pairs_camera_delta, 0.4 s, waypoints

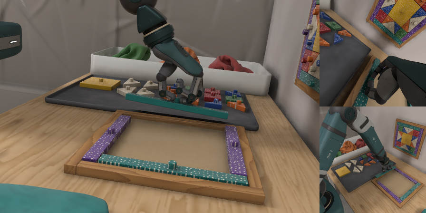R 39 -6 698, -16 92 36, 96 22 -16, 3, tips 18 32 107, 19 55 109, 6 44 67. Base. Camera 1033, 9 -96 -28

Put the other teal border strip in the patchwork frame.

position x=-7 y=+14 z=-3 rotation rx=-0.5 ry=-0.2 rz=+0.4 grip=-2 thumb thumb_x=+0 thumb_y=+1 thumb_z=-1 index index_x=+1 index_y=-4 index_z=-3 middle middle_x=+0 middle_y=+0 middle_z=+1 | base forward=+0 left=+0 turn_left=+0.0
